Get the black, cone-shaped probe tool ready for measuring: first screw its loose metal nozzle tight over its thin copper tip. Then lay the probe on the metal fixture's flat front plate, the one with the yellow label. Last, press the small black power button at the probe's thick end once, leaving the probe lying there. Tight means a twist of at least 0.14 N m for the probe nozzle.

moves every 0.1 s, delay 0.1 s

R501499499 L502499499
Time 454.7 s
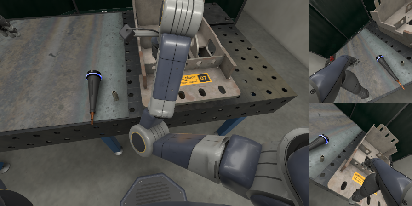C556 R501583345500600500484500599096t515488623i521606624m504606625r487607622l472604602e495597285 L396557335500600500516500401096t515512623i521394624m504394625r487393622l472396602e382571273 E491556

Rm500498500
Ri498500500m500481499r500489501l500498501 L501499499
R502500499i496500500m500456485r500458494l502476507
Ri495500500m502445462r502437467l506446496
Rm502458456r503449447l507439468
Ri498500500m502482469r502476456l505461455
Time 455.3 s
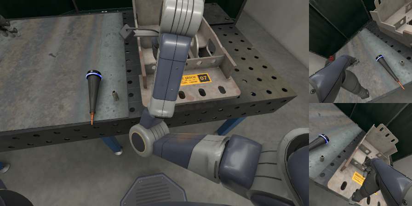C556 R501583345500600500484500599076t515488623i517605624m505553600r488551603l476563606e495597285 L396557335500600500516500401096t515512623i521394624m504394625r487393622l472396602e382571273 E491556

Rr501496479l501489465
Rm500499494l500501483
Rt500501500i500499500m500500495r500501495
R498500500t500509501i500491501r500501496l501500497
R493500501500499500500t500513501i500488501e495497495
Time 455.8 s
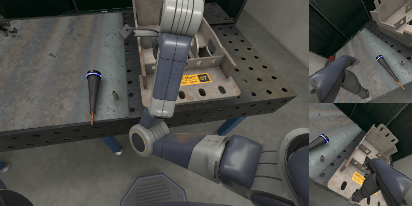C556 R501583345500600500484500599070t515489623i516604624m506544575r490540568l478539560e495597285 L396557335500600500516500401096t515512623i521394624m504394625r487393622l472396602e382571273 E491556

R488500502500498500500t500515501i500485501e490494491
R485500504500497500500t500513500i500486500e488492489
R482501505500497500500t500513500i500488500e487491488
R480501506501496501500t500508500r500500499l500500499e487490487
R477502506501495501500t501523498i501479498m500500497r500500497l500500498e488489486
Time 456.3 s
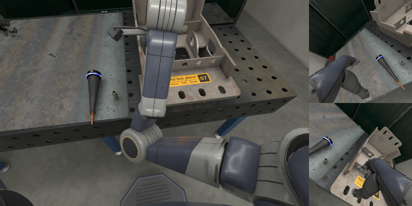C556 R493583347500600500480501598038t515510624i516582625m506544574r490540566l479539560e490594280 L396557335500600500516500401096t515512623i521394624m504394625r487393622l472396602e382571273 E491556

R475504507500494500500t500505500i500494500m500500499r500500499l500500499e491492490
R473506507500493500500t501518497i501484497m500500498r500500498l500500499e496497495
R472507507501492500500t499491501i499510501m500500502r500500502l500500501e499499498
R473508507501490500500i499510501
R473510507500489501500
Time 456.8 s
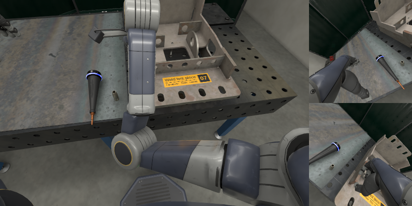C556 R476587352501600500464500593026t515519624i515576625m506544574r490540566l479539559e486590276 L396557335500600500516500401096t515512623i521394624m504394625r487393622l472396602e382571273 E491556

R473511508500489501500
R473512508501488501500
R474515507501487501500
R475518507500487500500
R477520507500487500500
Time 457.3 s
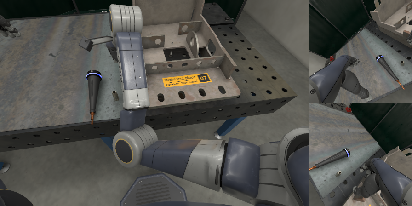C556 R462594356500600500445500584033t515514625i515580625m506544574r490540566l479539559e487591277 L396557335500600500516500401096t515512623i521394624m504394625r487393622l472396602e382571273 E491556

R480521506501488501500
R483522505501488501500
R484522504500489501500
R486523503500490501500
R489525503501491501500
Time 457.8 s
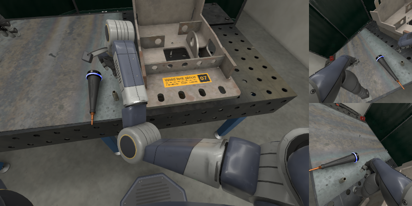C556 R450607360500600499428500569033t515514625i515580625m506544574r490540566l479539559e489592279 L396557335500600500516500401096t515512623i521394624m504394625r487393622l472396602e382571273 E491556

R491525503501492501500
R492524502500493500500
R494524501500495500500
R496524501
R498523501501499501500
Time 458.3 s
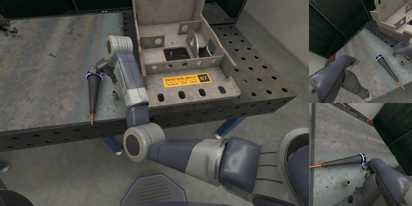C556 R445621362500600500419500559033t515514625i515580625m506544574r490540566l479539559e492596281 L396557335500600500516500401096t515512623i521394624m504394625r487393622l472396602e382571273 E491556

R499521500
R499519499
R499517499500500500500
R500513499
R502511499
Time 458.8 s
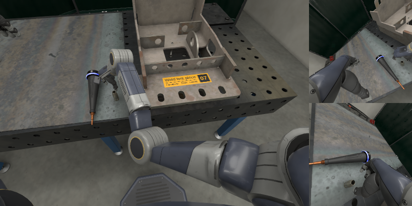C556 R444632362500600500419500559033t515514625i515580625m506544574r490540566l479539559e494600280 L396557335500600500516500401096t515512623i521394624m504394625r487393622l472396602e382571273 E491556

R502507499
hold
hold
R501499498
hold
Rt500507500i500495500
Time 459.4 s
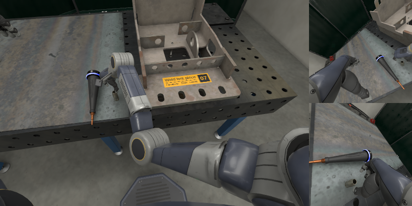C556 R444635362500600500419500559033t515514625i515580625m506544574r490540566l479539559e495601279 L396557335500600500516500401096t515512623i521394624m504394625r487393622l472396602e382571273 E491556

R501501499
R502503498i500495500
R503505498t500505499i500495499r500500499
R502505499t501513497i501486497m500500497r500500497l500500498
R502505499t500504499i500496499m500500499r500500499l501500500
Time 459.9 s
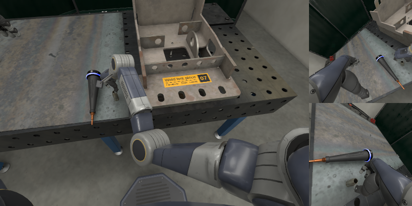C556 R444637362500600500419500559021t515522624i515573625m506544574r490540566l479539559e496602279 L396557335500600500516500401096t515512623i521394624m504394625r487393622l472396602e382571273 E491556

R502504499t500496501i499502501m500500501r500500501l500500501
R502504499m500500502
R502505499t500495501
R502505499i500501500
R502505499
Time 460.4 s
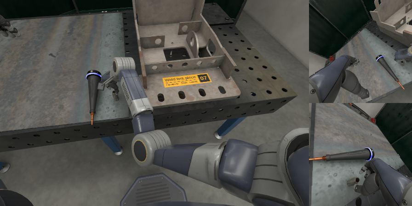C556 R445640362500600500419500559022t515521625i515573625m506543574r490540566l478539560e497604279 L396557335500600500516500401096t515512623i521394624m504394625r487393622l472396602e382571273 E491556

R502505499e498499500
R502505499
R501504498
R502505498
R502505498
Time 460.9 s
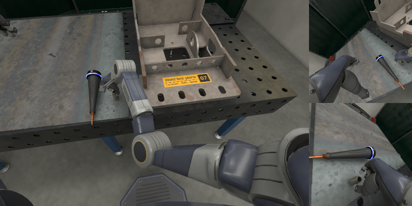C556 R445643361500600500419500559022t515521625i515573625m506544574r490540566l478539560e497604278 L396557335500600500516500401096t515512623i521394624m504394625r487393622l472396602e382571273 E491556

R502505499
R501504499
R502504499
R501505499
R501504499
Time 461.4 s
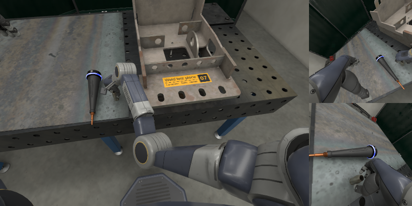C556 R445646361500600500419500559022t515521625i515573625m506544574r490540566l478539560e498605277 L396557335500600500516500401096t515512623i521394624m504394625r487393622l472396602e382571273 E491556

hold
hold
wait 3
R502498499
hold
R502499498
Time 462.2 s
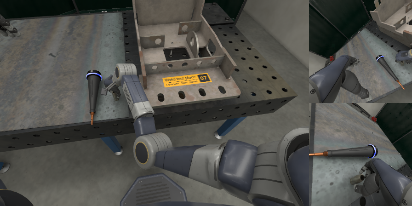C556 R445646361500600500419500559022t515521625i515573625m506544574r490540566l478539560e498605277 L396557335500600500516500401096t515512623i521394624m504394625r487393622l472396602e382571273 E491556

hold
hold
R500499501t500504500i500497500
Rt500506500i500495500
R501499501
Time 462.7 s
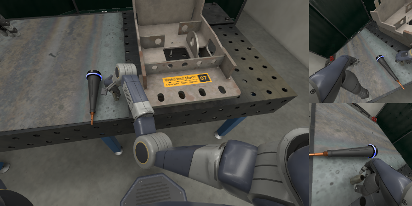C556 R445646361500600500419500559020t515523625i515572625m506544574r490540566l478539560e498605277 L396557335500600500516500401096t515512623i521394624m504394625r487393622l472396602e382571273 E491556

Rt500505500i500495500
Rt500505500i500495500
Rt500505500i500495500
Rt500501500i500499500
Rt501507498i501493498m500500499r500500499l501500499
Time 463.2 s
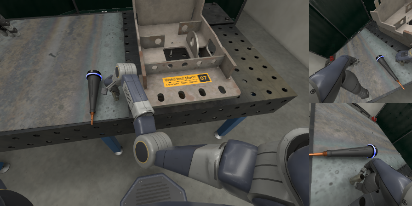C556 R445646362500600500419500559012t515528625i515566626m506543574r490540566l478539560e498605278 L396557335500600500516500401096t515512623i521394624m504394625r487393622l472396602e382571273 E491556

Rt501513496i502487496m500500497r500500497l501500497
Rt501518494i502483494
Ri502484495m500500497r500500497l501500497
Rt502517495i502483495m500500497r500500497l501500497
Rm500500497r500500497
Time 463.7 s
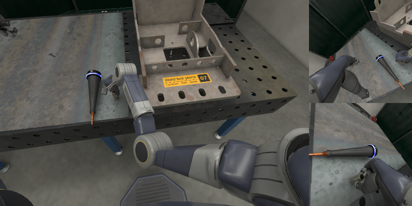C556 R445646362500600500419500559009t515530624i515565625m506544571r490540563l479539556e498605278 L396557335500600500516500401096t515512623i521394624m504394625r487393622l472396602e382571273 E491556

Rm500500497r500500497l500500498
Ri503484495m500500497r500500497l500500498
hold
Rm500500497r500501498l500501498
hold
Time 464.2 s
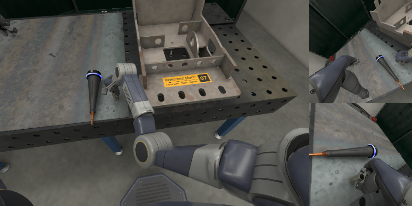C556 R445646362500600500419500559010t515530624i516565625m506544566r491540559l479539553e498605278 L396557335500600500516500401096t515512623i521394624m504394625r487393622l472396602e382571273 E491556

R501499499 Lt500496501i500504501m500504500r500504500l500503502
R501495499m500501498r499501499l500501499 L502499499500503500500t500494501i500507501m500501500r500506500l500504502
R501491498 L502499499501505501500t500488503i500506502m500504501r500506500l500504502e496498494
R501489498 L502499499501506501500t500496500i500503500m500503500r500502500l500501501
R501487498r500501499l500501499 L501499498500507501500t500497500i500504500m500504500r500505500e495498492
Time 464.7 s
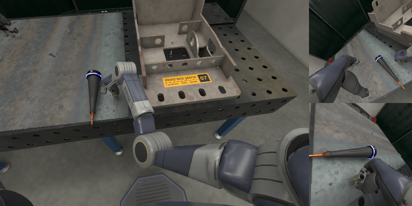C556 R445644361500600500419500559010t515530624i516565625m506545563r490541557l478541551e497605278 L396557335499600500511500401090t515504625i521400626m504397626r488399622l472400604e381570272 E491556

R501485499 L502499499500508500500i500503499m500504499l500501500
R501483499 L501499499501508500500m500504500l500504502e495497492
R502482499r500502499 L501500500501509501500t500492501i500503500m500502500l500502501e494496490
R502480499 L501500501501510501500t500477500i500511501m500506500e494494490
R502478499 L502501502501510501500t500501500i500499500m500502500e494492490
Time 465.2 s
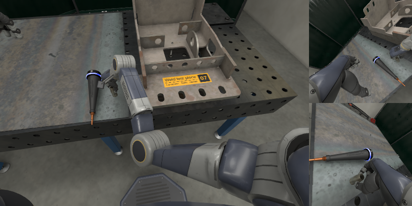C556 R445635361500600500419500559010t515530624i516565625m506545563r490543556l478542551e496603278 L396557335498600501495501400080t515499625i521406625m504402625r488404622l472404606e379569268 E491556

R503478497499500500500 L501502503501510501500t500508499e495494491
R504476496 L502502504501511500500e496493493
R504474496 L502502505501511500500e498498496
R505473496 L501503505501511501500
R505471496 L502505505500512501500
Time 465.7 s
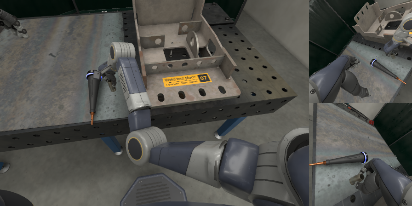C556 R447623360500600500419500559010t515530624i516565625m506545563r490543556l478542551e493599279 L396559338498600503474502403083t515502625i521404625m504405625r488404622l472403606e376565263 E491556

R505471496 L503507506500513501500
R505470495 L504508507501512501500
R506470495e493486503 L504509508501512501500
R506469495t504517495e492484503 L505510509501513501500
R506470494 L505512509501513501500
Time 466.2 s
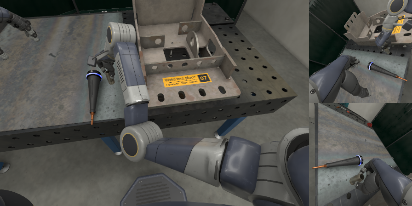C556 R449607358500600500419500559010t515530624i516565625m506545563r490543556l478542551e490593280 L397564343497600504452502412083t515502625i521404625m504405625r488404622l472403606e378568266 E491556

R506470493 L506513509501512501500
R507470493 L506514510501512501500
R507471493 L507516510501513501500
R507472492 L508518510501513501500
R507472492t501517495 L509519511501513501500
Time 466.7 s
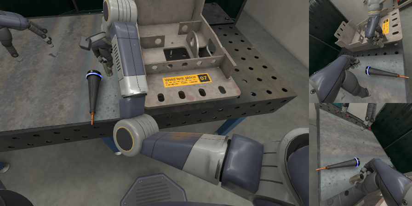C556 R452591355500600500419500559010t517530624i516565625m506545563r490543556l478542551e487586282 L400572349496600507432502427083t515502625i521404625m504405625r488404622l472403606e381571271 E491556

R507473492 L509521511501512501500
R507474492 L509522511501512501500
R506475492e495484502 L509522511501512501500
R506476492 L509523510501512501500e507504508
R506478492 L508525509501511501500e506504507
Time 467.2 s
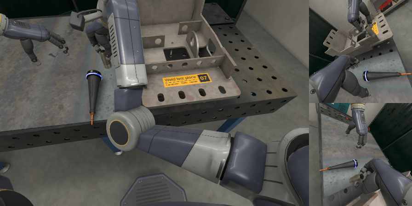C556 R455576351500600500419500559010t516530624i516565625m506545563r490543556l478542551e485579284 L404585356497600509416502445083t515502625i521404625m504404625r488404622l472403606e385575276 E491556

R506479492 L508526509501511501500
R505481492 L508527509501511501500
R505482492 L508527509501510501500
R505483492 L508527509501509501500
R504485493 L508527508501509501500
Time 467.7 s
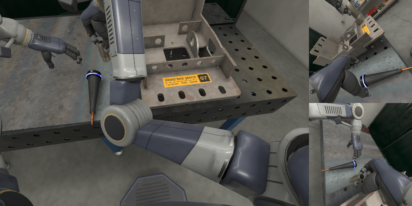C556 R457566347500600500419500559010t516530624i516565625m506545563r490543556l478542551e483572285 L408600362497599511407501464083t515502625i521404625m504404625r488404622l472403606e390579280 E491556

R503486494 L507526506501509501500
R503488494 L506525506501508501500
R503489495 L506525506500507501500
R503490496 L507524505500507501500
R503492497 L506523504501506501500
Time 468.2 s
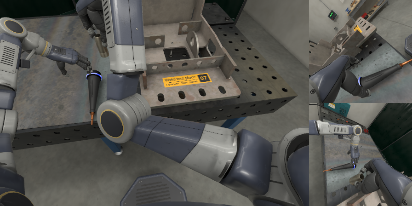C556 R458559345500600500419500559010t516530624i516565625m506545563r490543556l478542551e483568285 L411615366498599512402500479083t515502625i521404625m504404625r488404622l472403606e395582285 E491556

R503493497 L505522503501504501500
R502493496 L504520503500502500500
R502494496 L504518503
R501495497 L503516503
R501496498 L503515502
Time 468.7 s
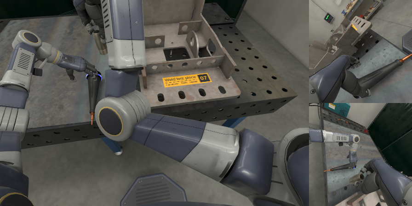C556 R459556343500600500419500559010t516530624i516565625m506545563r490543556l478542551e483565285 L412627369498599512401500485083t515502625i521404625m504404625r488404622l472403606e399584287 E491556

L503513501
L503511500
L502509500
L502507500
hold
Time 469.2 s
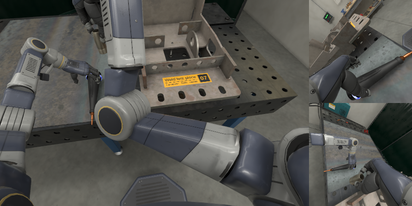C556 R458555343500600500419500559010t516530624i516565625m506545563r490543556l478542551e482565285 L413634370498599512401500484083t515502625i521404625m504404625r488404622l472403606e402586288 E491556

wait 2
L501499498
Lt500497500i500504500m500504500r500504500l500504502
L501502499t500496500i500505500m500505500r500505500
L502505500t500496500i500505500m500505500r500505500l500504502
L502509500t500496500i500504500m500504500r500504500l500503501
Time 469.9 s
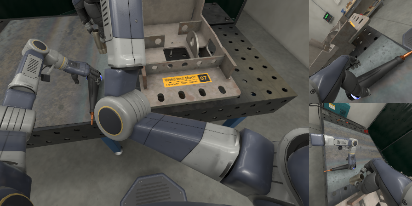C556 R458555343500600500419500559010t516530624i516565625m506545563r490543556l478542551e482565285 L413635370498599512401500484077t515500625i521407625m504408625r488407622l472406608e402586289 E491556

L501512500t500497500m500501500
L501514501t500486500i500508500m500504500
L501516501t500497500i500502500m500501500
L501517501t500501500i500499500
Rt500517495 L501516501
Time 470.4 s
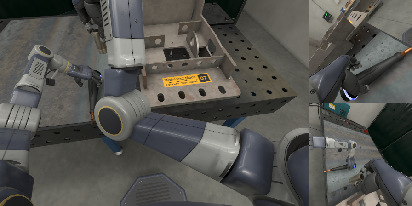C556 R458555343500600500419500559010t516530624i516565625m506545563r490543556l478542551e483565285 L413644371498599512401500484062t515490625i521414625m504412625r488411622l473412609e406587291 E491556

L501514500
L501512499
L501509499t500501500
L502506499
hold
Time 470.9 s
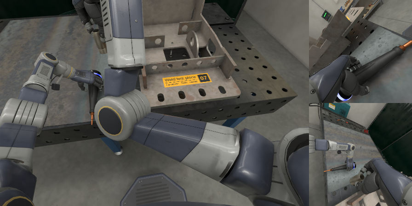C556 R458555343500600500419500559010t514530624i516565625m506545563r490543556l478542551e482565285 L413651372498599512401500484068t515494625i521412625m504412625r488411622l473412609e409586294 E491556

Rt503517495 L502500497
L502499497
hold
hold
hold
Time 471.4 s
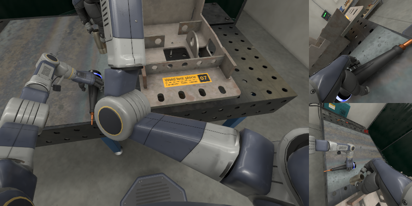C556 R458555343500600500419500559010t515530624i516565625m506545563r490543556l478542551e482565285 L413652372498599512401500484068t515495625i521412625m504412625r488411622l473412609e410586294 E491556

Lt500497500i500505500m500505500r500505500l500502500
Ll500502500
Lt500497500i500505500m500505500r500505500l500501499
Lt500497500i500505500m500505500r500505500l499497499
Lt500497500i500505500m500505500r500505500l499493498
Lt500497500i500505500m500505500r500505500
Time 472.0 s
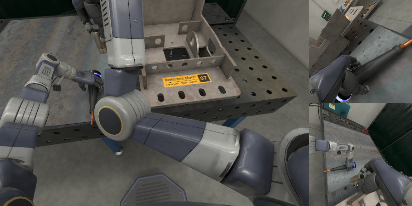C556 R458555343500600500419500559010t515530624i516565625m506545563r490543556l478542551e482565285 L413652372498599512401500485059t515492625i521418625m504418625r488417622l473416611e409586294 E491556

Lt500496500i500505500m500505500r500501500
Li500505500m499500500r500499500
Lt500496500i500505500m500499500r500499500
Lt500496500i500501500
Rt504517495 Lt500496500i500499500
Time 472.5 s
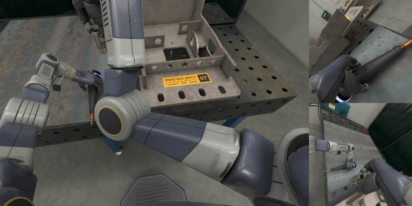C556 R458555343500600500419500559010t515530624i516565625m506545563r490543556l478542551e482565285 L413652372498599512401500485048t515486625i521424626m504421625r488418622l473411609e409586294 E491556

Lt500496500i500499500
Lt500500499i500502500m500501500
Lt501484497i500511498m500505499r500502500l500499500
Lt503468491i499520496m500510498r500504500l500501500
Lt504457484i499525493m500513496r500506499
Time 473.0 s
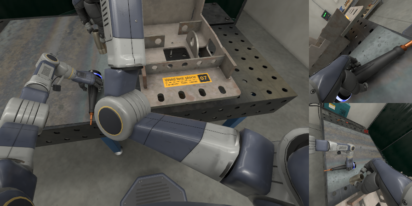C556 R458555343500600500419500559010t516530624i516565625m506545563r490543556l478542551e483565285 L413652372498599512401500484045t515483624i521424626m504421625r488418622l473411609e410586294 E491556

Lr500506499l500502501
Lt504458484i499526492m500514496r500506499l500502501
R502499498
Lr501506499l500501500
Lt503458484l500499500
